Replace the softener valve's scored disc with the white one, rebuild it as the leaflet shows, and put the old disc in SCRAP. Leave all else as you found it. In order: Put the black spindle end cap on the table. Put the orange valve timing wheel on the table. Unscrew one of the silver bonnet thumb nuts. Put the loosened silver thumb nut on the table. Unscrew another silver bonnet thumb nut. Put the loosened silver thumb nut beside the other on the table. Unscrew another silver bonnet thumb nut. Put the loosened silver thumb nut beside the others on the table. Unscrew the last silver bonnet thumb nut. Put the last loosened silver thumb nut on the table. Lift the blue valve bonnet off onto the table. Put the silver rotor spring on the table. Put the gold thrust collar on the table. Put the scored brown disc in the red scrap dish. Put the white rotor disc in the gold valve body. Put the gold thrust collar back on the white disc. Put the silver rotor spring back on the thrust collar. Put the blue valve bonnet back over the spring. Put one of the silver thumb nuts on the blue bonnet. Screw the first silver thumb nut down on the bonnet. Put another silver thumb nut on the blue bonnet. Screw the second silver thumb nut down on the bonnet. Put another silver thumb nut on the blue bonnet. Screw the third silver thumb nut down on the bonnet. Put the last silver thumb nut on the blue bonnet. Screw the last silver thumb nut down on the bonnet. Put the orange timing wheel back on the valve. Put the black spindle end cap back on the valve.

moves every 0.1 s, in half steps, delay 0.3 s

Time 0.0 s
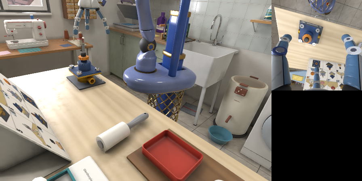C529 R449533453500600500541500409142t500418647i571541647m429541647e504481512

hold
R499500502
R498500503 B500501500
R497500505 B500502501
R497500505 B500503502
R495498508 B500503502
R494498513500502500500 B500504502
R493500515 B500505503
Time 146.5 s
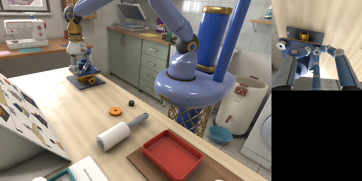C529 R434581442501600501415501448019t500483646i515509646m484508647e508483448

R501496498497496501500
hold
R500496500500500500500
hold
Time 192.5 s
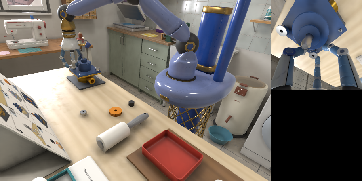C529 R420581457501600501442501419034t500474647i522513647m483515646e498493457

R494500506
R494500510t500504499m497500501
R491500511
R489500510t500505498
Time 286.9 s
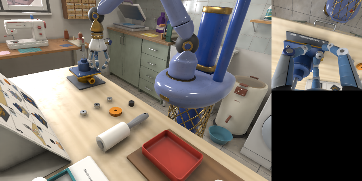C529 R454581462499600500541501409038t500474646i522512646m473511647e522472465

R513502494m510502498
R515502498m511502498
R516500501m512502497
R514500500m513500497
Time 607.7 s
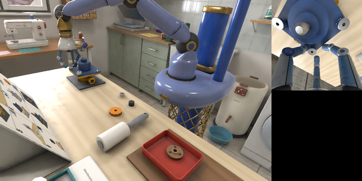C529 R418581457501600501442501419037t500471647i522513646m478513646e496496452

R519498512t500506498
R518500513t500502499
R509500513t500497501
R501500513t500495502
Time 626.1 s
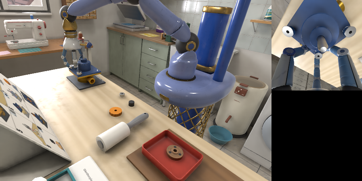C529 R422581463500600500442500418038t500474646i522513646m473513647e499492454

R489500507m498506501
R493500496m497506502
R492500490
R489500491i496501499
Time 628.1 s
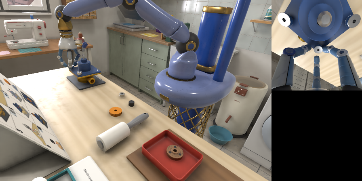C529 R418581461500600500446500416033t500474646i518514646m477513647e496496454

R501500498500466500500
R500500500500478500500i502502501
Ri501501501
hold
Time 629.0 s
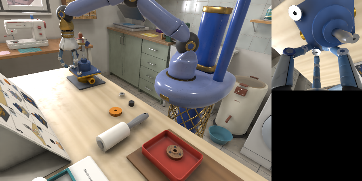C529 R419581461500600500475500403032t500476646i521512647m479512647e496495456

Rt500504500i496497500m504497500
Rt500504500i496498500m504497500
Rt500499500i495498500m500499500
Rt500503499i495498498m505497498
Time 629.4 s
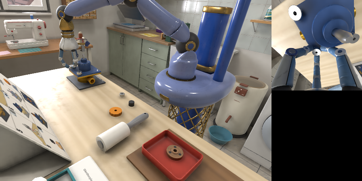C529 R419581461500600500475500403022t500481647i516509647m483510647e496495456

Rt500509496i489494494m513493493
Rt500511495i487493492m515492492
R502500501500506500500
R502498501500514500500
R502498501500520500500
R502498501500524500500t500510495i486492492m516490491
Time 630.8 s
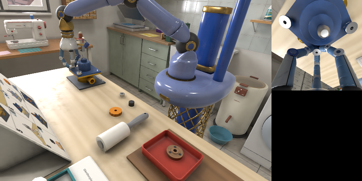C529 R418582461501600500445501417019t500482646i515508646m485510646e496496454

R503498499500520500500
R503498499500514500500i480492489
R502498501500510500500
R502498501500508500500
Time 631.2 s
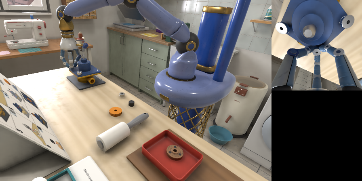C529 R419582461501600500432501427019t500483646i516508646m486511646e496496453

R502498501500508500500m516484489
R502498501500508500500
R502498501500512500500
R502498501500518500500i481494490m515483489
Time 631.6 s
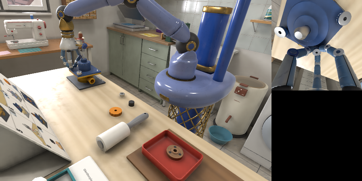C529 R419582461501600500426501432019t500483646i515507646m486511646e496496453

R502498501500522500500
R502498501500522500500
R501498503500518500500i481496490m514481489
hold
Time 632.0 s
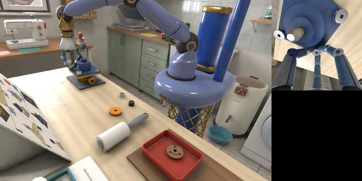C529 R419582461501600500418500442018t500483646i515506646m486512646e496496452

hold
Rt500513493i480497490m513480488
hold
Rm513479488
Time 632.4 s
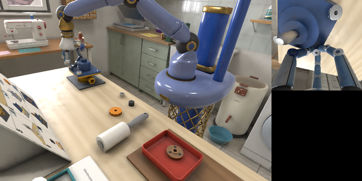C529 R418582461501600500414500449018t500483646i514506646m486512646e496496452

hold
hold
hold
Ri481497490m513478488
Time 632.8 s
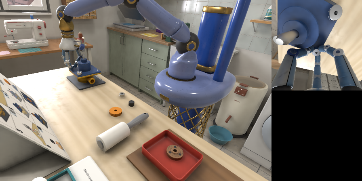C529 R419582461501600500414500449018t500483646i514507646m486511646e496496452

hold
hold
hold
R502500501
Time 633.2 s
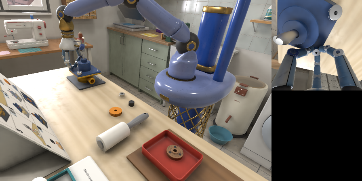C529 R418582461501600500414500449018t500482646i513508646m485510646e496496452

Rt500514493i483495491
hold
hold
hold
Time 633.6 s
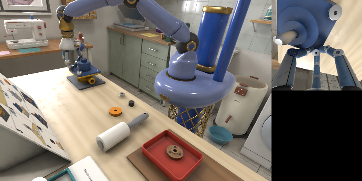C529 R418582460500600500414500449018t500482646i512508645m484509646e496496452

Rt500507497i492498496m509491495
Rt500499500i499500500m501500500
Ri501500500m499500500
Rt500498500i501501500m498500500
Rt500498500i501501500m498499500
Rt500497500i501501500m498500500
Rt500495500i506504500m495502499
Ri508504500m495502499
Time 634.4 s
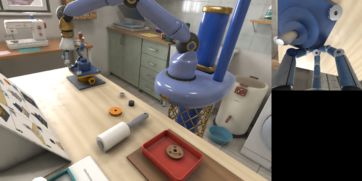C529 R419582461501600500414500449023t500480646i515509646m483511647e496496452

Rt500497501i506503501
R498498499m499501500
Ri501500500
Rt500499500
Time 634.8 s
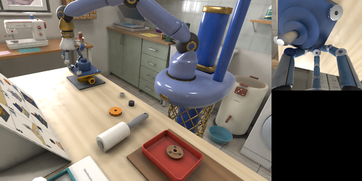C529 R419582461501600500414500449033t500476646i521513646m478513646e496496452

hold
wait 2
R500496500
R500490500
R502480501
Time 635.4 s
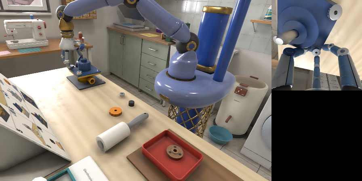C529 R418581461501600500414500449036t500474647i522513646m478513646e496496452

R502470501
R500460500
R498450499
R498440499
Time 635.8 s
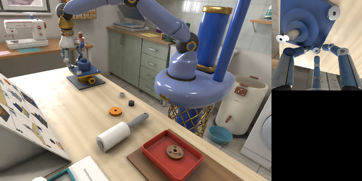C529 R419577461500600500414500449036t500474647i522513646m478513646e497495452

R503430499
R512426496
R524428489
R547452475
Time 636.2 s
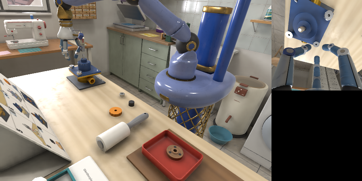C529 R419565460500600500414500449036t500474647i522513646m478513646e499492452

R567482465500496500500
R578496459500484500500
R581500459499474497500
R579500458499470497500
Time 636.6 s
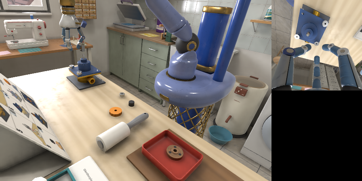C529 R428555456500600500415500448036t500474647i522513646m478513646e509481450

R580502456501468498500
R582504457501468498500
R579506458499468497500
R575514460499468497500
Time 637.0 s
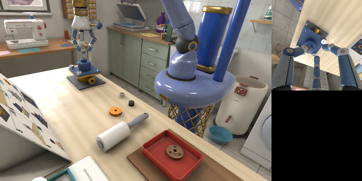C529 R445555446500600500428500431036t500474647i522513646m478513646e524470448

R574524462501468498500
R571534462501468498500
R568544463499468497500
R565550465498468499500
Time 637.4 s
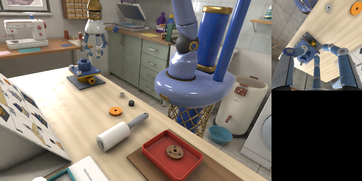C529 R461558438500600500446500416036t500474647i522513646m478513646e536464448

R562554469500470500500
R562554469500470500500
R560554469501468498500
R554552470499470497500
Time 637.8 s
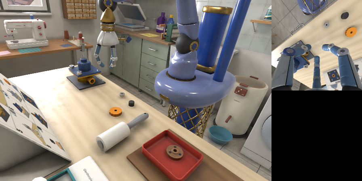C529 R476569430500600500467500406036t500474647i522513646m478513646e542462448

R547552475498474499500
R533550481500484500500
R519548488
R508540495
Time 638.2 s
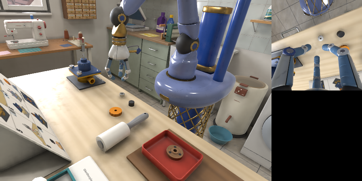C529 R488582423500600500490501400036t500474647i523513646m478513646e542462446

R503532499
R502522501
R500512500
hold
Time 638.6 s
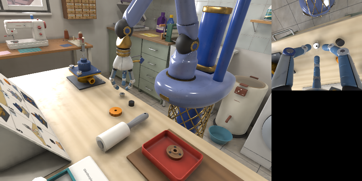C529 R490590422500600501491501400036t500474647i523513646m478513646e537465443

R500502500
hold
R500500500
hold
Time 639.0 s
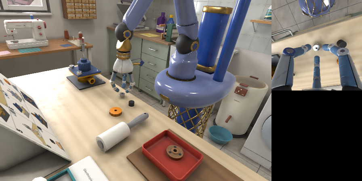C529 R490591422500600501491501400036t500474647i523513646m478513646e536465443

hold
R498502499
R497508498
R495514497
R495516497
R498518499
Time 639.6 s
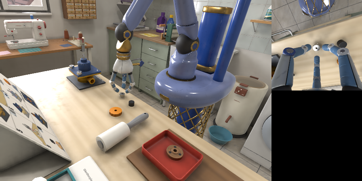C529 R490592422500600501491501400036t500474647i523513646m478513646e535466442

R500520500
R500516500
R500512500
hold
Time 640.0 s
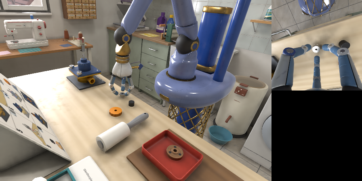C529 R489596422501600501491501400036t500474647i523513646m478513646e532467440

hold
hold
R500500500t500505500i496498500m503497500
hold
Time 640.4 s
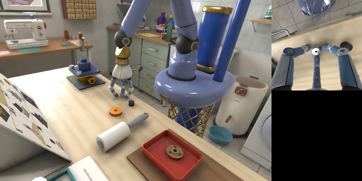C529 R489598422500600501491501400036t500474647i523513646m478513646e531468440

Rt500505500m504497500
Rt500505500i496498500m504498500
Rt500505500i496498500m504498500
Rt500505500i496498500m504498500
Rt500501500i496497500m504498500
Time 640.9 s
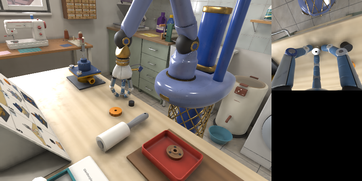C529 R489598422500600501491501400027t500479647i519511646m481511646e531468440

Rt500503498i497498498m503498498
Rt500508496i491495495m509495495
Rt500513494i486492492m514492492
Ri486492492m514492492
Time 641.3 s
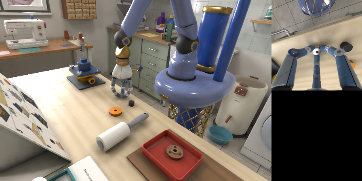C529 R489598421500600501491501400021t500482647i516509647m484509647e531468440

hold
hold
R500496500
R500490500
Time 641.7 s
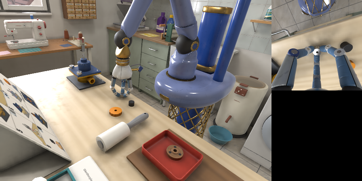C529 R489598422500600501491501400019t500484646i516509646m484509646e531468440

R500480500
R500472500
R499462502
R499454502500498500500
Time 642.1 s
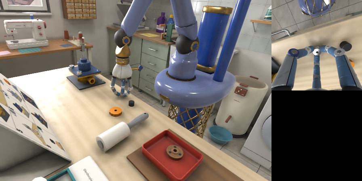C529 R489596421500600501491501400019t500484646i516509646m484509646e532467441

R496446507500488500500
R490442512500478500500
R479444522500470500500
R470448528500466500500
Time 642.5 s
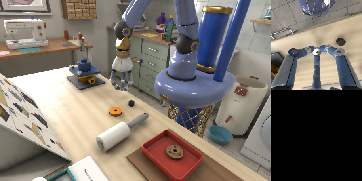C529 R489586422500600501495501400019t500484646i516509646m484509646e539464444

R464456534500464500500
R461462539500462500500
R457466542501462498500
R457468542501462498500
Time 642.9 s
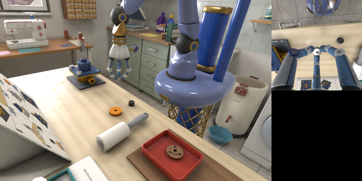C529 R482574429499600500522500403019t500484646i516509646m484509646e544462449

R456470543500462500500i485493493
R457474546501462503500
R454478547502462501500
R453482544500464500500
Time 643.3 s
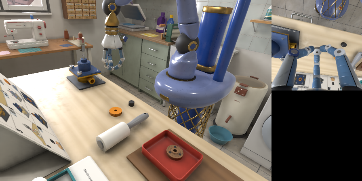C529 R474568437500600500546500411019t500484646i516509646m484509646e541462451

R452488546500468500500
R451494547502474501500
R451500547
R456508543
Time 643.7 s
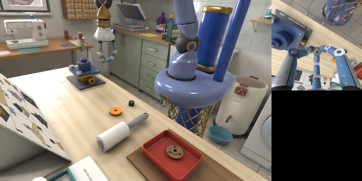C529 R464564447500600500568500426019t500484646i515509646m484509646e536464454

R467522534499500502500
R480532520
R491534511
R498530503502500501500
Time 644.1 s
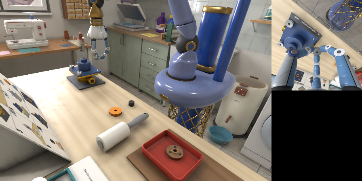C529 R455566456500600500572500431019t500484646i515509646m484509646e528468456

R500522500
R501512498
hold
hold
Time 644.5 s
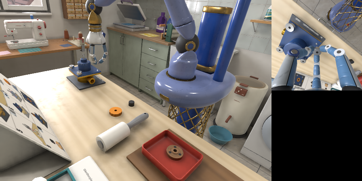C529 R454573457500600500572500431019t500484646i515509646m484509646e524470456

R500500500
hold
Ri485493492m514493493
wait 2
R499500502
R498502503
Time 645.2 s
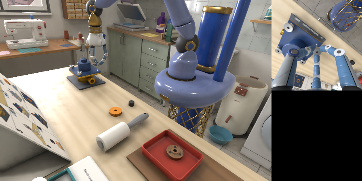C529 R454573457500600500572500431019t500484646i515509646m484509646e524470456

R498506503
R499510502
R500512500
R500510500
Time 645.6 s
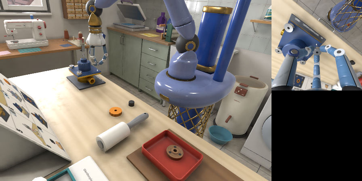C529 R453574458500600500572500431019t500484646i515509646m484509646e523470456

R502510501
R502510501
R500510500
R500508500t500510495m515494493
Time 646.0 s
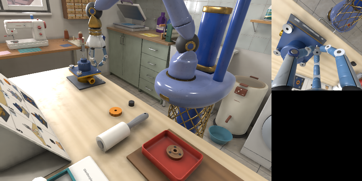C529 R453576458500600500572500431019t500484646i515509646m484509646e522471457

R500504500
R500502500
R500502500
R500504500
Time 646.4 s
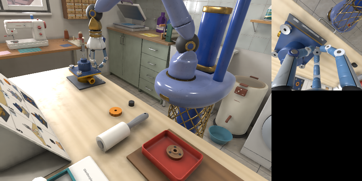C529 R453578458500600500572500431019t500484646i515509646m484509646e522471457

hold
R500502500
R500502500
R500504500
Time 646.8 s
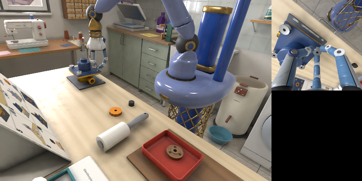C529 R453579458500600500572500431019t500484646i515509646m484510646e521471457

hold
R500502500
R500502500
R500502500
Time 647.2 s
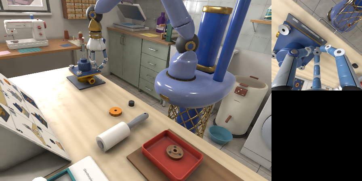C529 R453580458500600500572500431019t500484646i515509646m484510646e521472457

R500502500
R500498500
R500498500
hold
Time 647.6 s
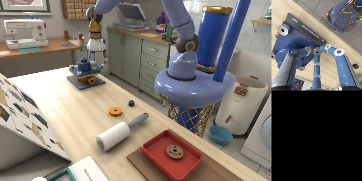C529 R453580458500600500572500431019t500484646i515509646m484510646e520472457

Rt500509496i484493492m515492492
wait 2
R500498500500514500500
R502500501500530500500
R502500501500536500500
R500500500500536500500
R500500500500536500500
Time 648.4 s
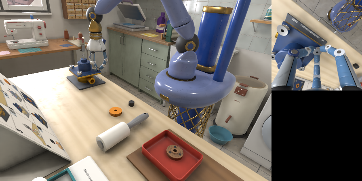C529 R453580458500600500567500426019t500484646i515509646m484509646e521472456

R500500500500536500500
R500500500500534500500
R500500500500534500500
R500500500500536500500
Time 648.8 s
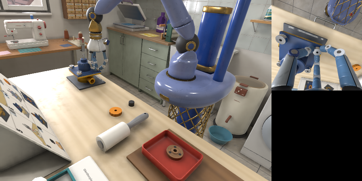C529 R453580458500600500545500411019t500484646i515509646m484509646e521472455

R502500501500536500500
R502500501500536500500
R500500500500532500500i484494491
R500500500500520500500
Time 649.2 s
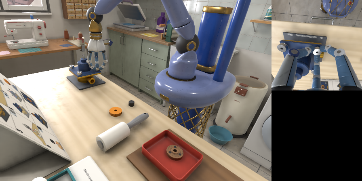C529 R454581458500600500520500402019t500484646i515509646m484510646e521472453

hold
hold
hold
hold
